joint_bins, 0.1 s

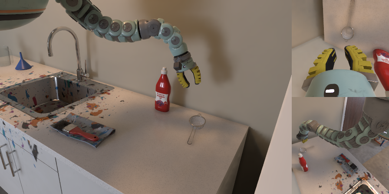R joints 31 15 23 12 28 -25 -83, 477 -471 211, 17 -40 -90, -33 84 -44, 24. Torso joints 881. Camera -323 -785 520, 76 51 -41, 57 -82 2

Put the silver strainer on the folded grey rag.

130 128 127 128 126 128 128 65 120
